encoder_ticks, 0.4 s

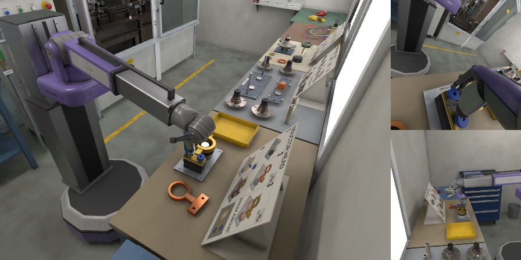R joints 9 85 240 25 -114 -136, 675 -39 953, 0 0 -100, -66 75 0, 22, tips 15 29 121, 24 66 123, 6 66 122, -8 29 64, -17 31 57. Torso joints 711. Camera 1012 -617 1594, -37 69 -62, 86 50 4
2151,3020,240,2331,756,501,22,15,29,121,24,66,123,6,66,122,-8,29,64,-17,31,57,711

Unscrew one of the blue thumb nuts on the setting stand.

2158,3020,236,2350,774,542,26,15,27,121,23,68,123,6,67,122,-8,29,64,-17,31,57,711
